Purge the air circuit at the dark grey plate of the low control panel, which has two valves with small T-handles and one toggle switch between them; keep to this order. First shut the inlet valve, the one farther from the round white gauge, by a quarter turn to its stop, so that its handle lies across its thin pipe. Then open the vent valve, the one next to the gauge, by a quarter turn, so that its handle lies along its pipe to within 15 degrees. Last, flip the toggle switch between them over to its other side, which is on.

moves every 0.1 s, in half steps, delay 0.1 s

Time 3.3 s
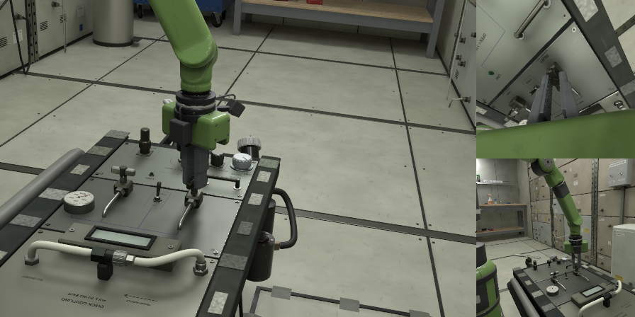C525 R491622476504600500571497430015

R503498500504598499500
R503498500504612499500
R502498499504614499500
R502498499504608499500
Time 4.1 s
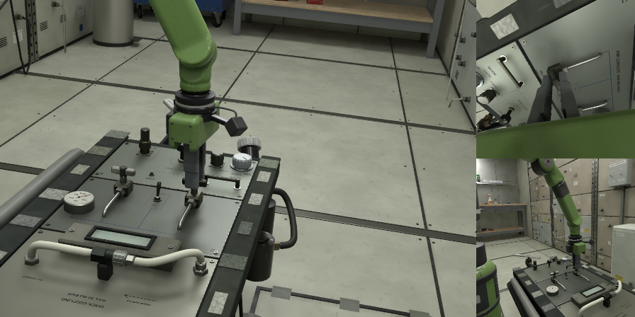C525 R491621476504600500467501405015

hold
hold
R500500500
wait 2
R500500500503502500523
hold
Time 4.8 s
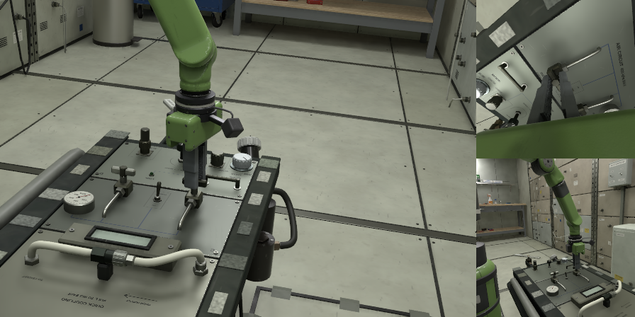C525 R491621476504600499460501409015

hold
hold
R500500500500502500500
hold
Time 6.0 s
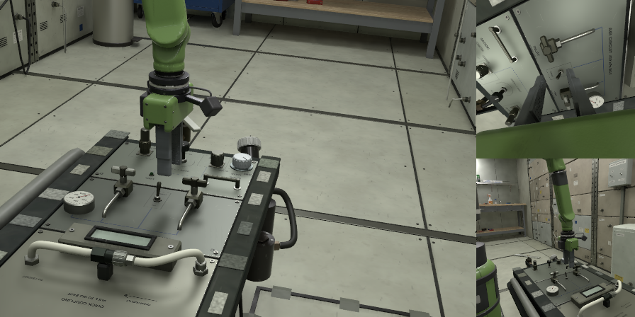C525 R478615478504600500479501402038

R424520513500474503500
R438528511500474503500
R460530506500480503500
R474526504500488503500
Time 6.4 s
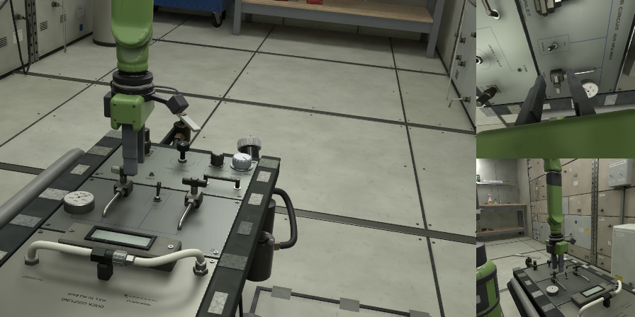C525 R463618481502600500498500400038

R491516502
R496508501
hold
hold
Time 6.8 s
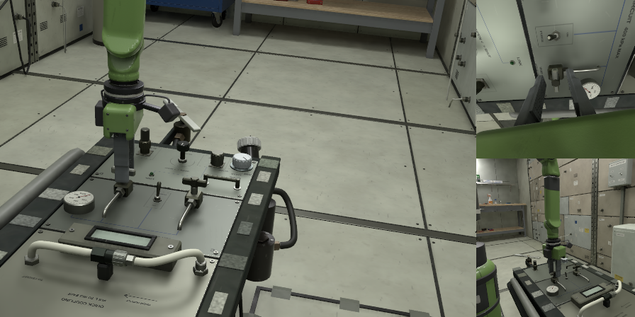C525 R460621481501600500501500400038

R500500500500500500462
hold
hold
hold
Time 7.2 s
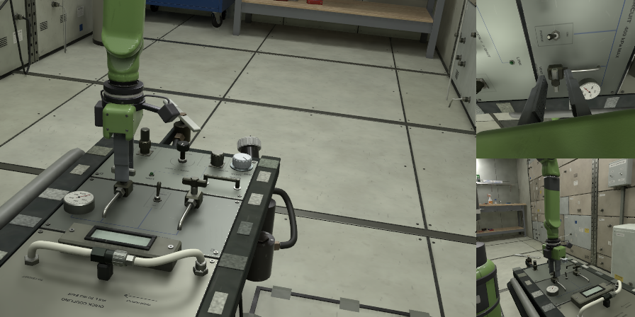C525 R460621481501600500501500400019

hold
hold
hold
hold
R500500500500470500500
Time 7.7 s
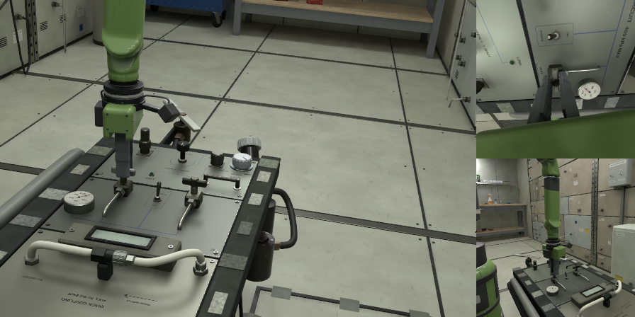C525 R460621481501600500501500400015

R500500500500438500500
R500500500500404500500
R500500500499388498500
R500500500499376498500
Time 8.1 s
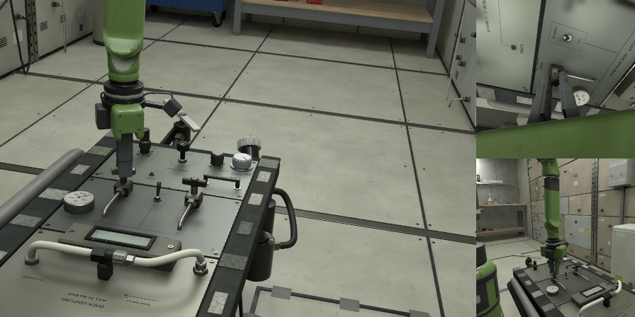C525 R460621481500600501552500415015

R499500498499374498500
R500500497499378498500
R500500497499390498500
R500500497497412500500
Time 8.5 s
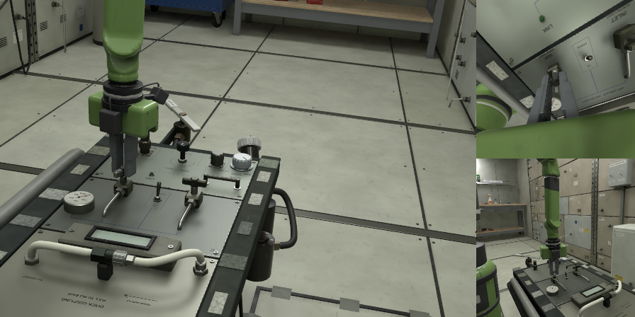C525 R460621481501600501595500468015

R502500496497436500500
R502500496497464500500
hold
hold
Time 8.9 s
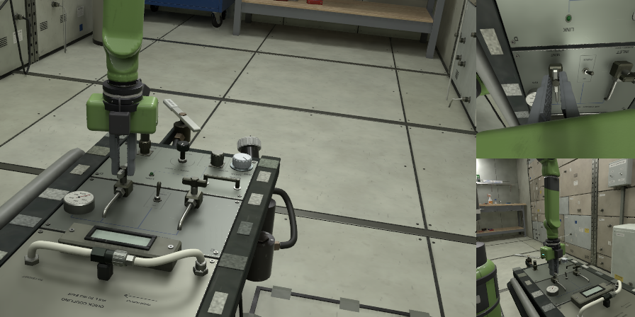C525 R460621481500600501600500506015

hold
R500500500500500500500
hold
hold
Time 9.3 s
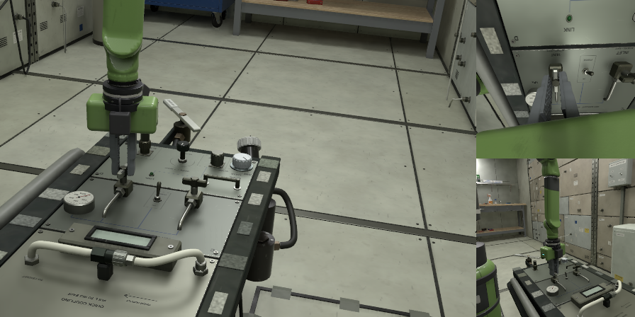C525 R460621481500600501600500506015

hold
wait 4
R500500500500500500519
hold
hold
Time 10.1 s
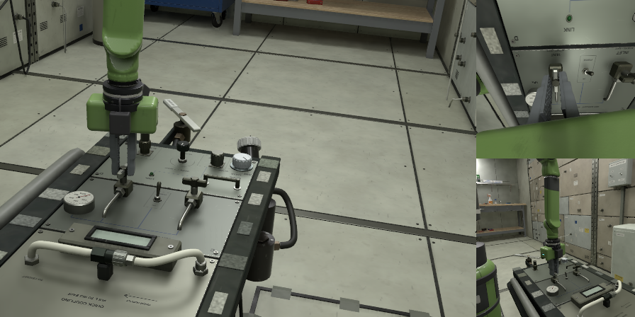C525 R460621481500600501600500506018

hold
hold
hold
hold
R503490500500502500500
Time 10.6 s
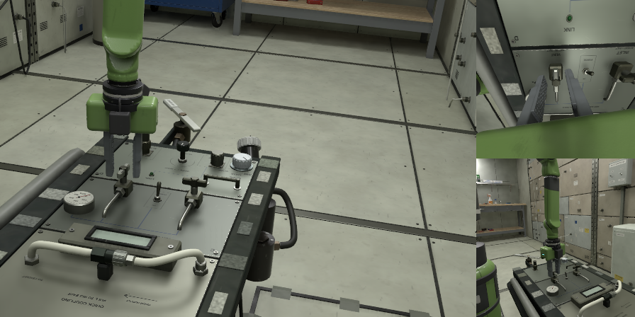C525 R460621481500600501600500506034

R507472499499508498500
R521460503499512498500
R532460509498514501466
R546474516498512501500
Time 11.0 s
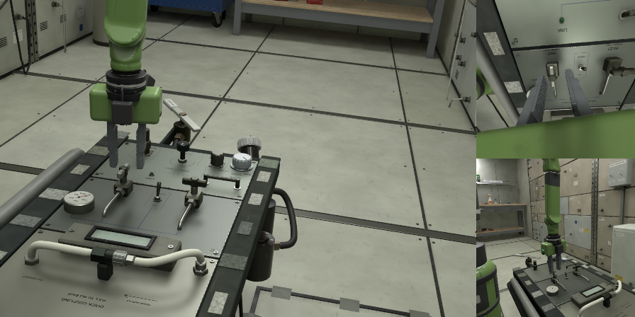C525 R463615482501600500600499500034

R557492517500514500500
R556516513500514500500
R549534508501514502500
R535546504501514502500
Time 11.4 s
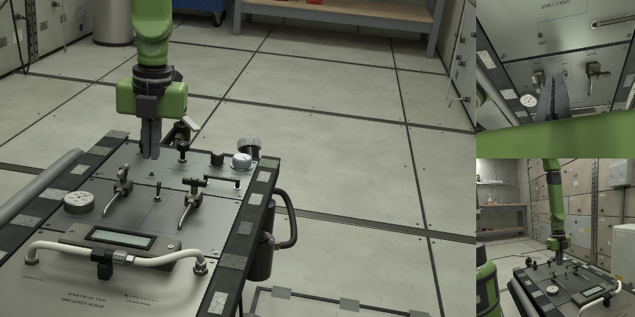C525 R473617485500600500600500490000

R523550502500514500500
R513544500
R507532499499504498500
R504516499
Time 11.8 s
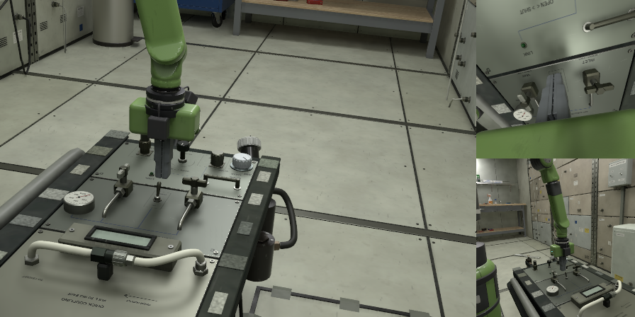C525 R477625485500600500599500484000

R500506500
hold
hold
hold
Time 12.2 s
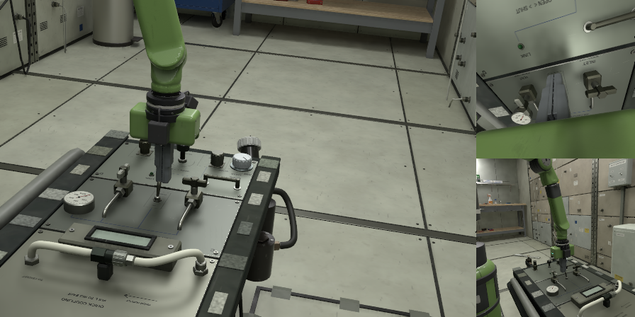C525 R477626485500600500599500484000

R498500491
R497500484
R496500480
R497500481
R496502483
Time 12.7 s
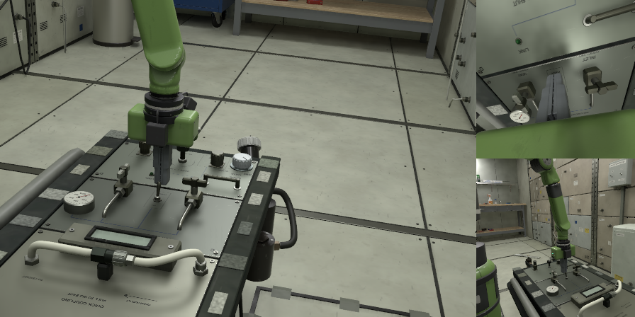C525 R476626483500600500599500484000

R495502485
R496502493
hold
R502500499
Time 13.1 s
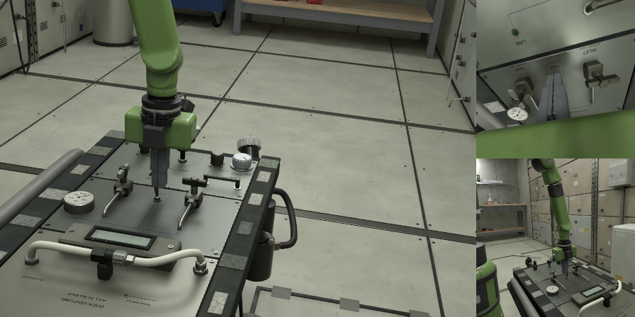C525 R476626480500600500599500484000

hold
hold
R500482503
R502460506500500500540
R505434509500500500540
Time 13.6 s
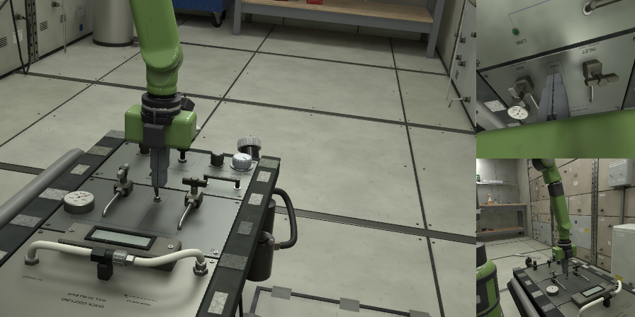C525 R476623480500600500599500484001

R505418512500500500540
R502410511501500502540
R499412511501500502540
R498424510501500502540
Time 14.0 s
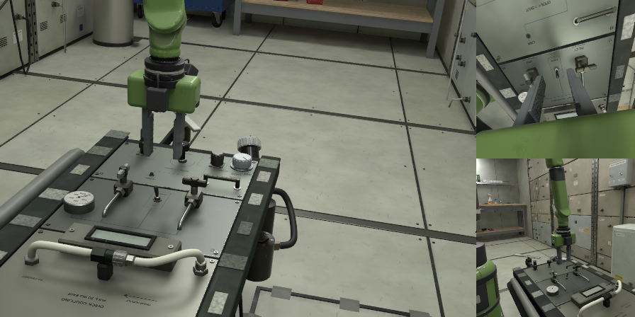C525 R476609482500600500599500484047

R498438507500500500540
R498464504498500501535
hold
R500498500
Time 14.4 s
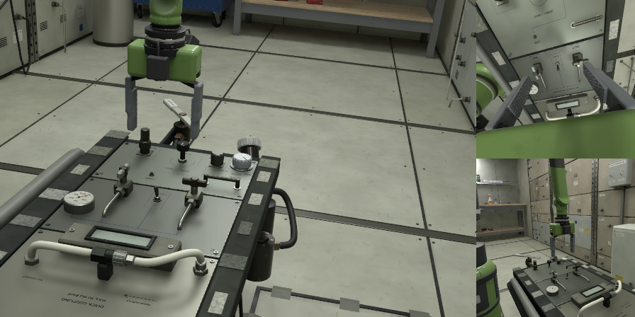C525 R476598483500600500599500484103

hold
R500500500
hold
hold
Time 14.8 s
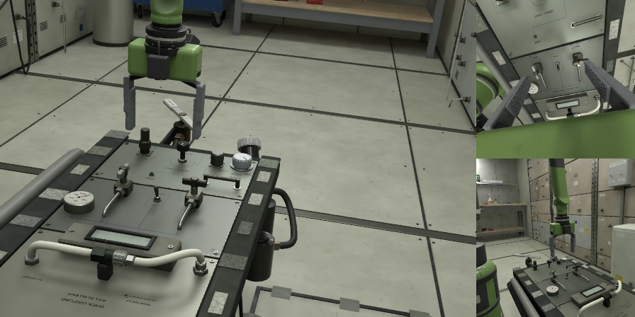C525 R476598483500600500599500484104

hold
hold
hold
hold
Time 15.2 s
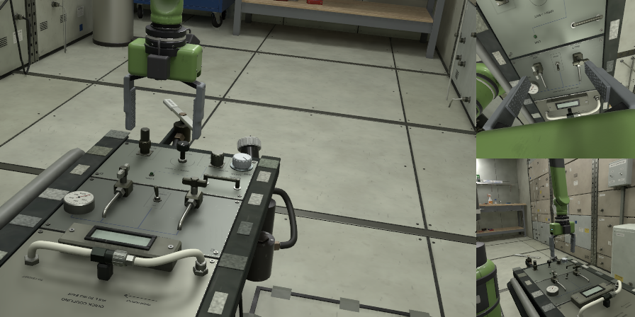C525 R476598483500600500599500484104

done
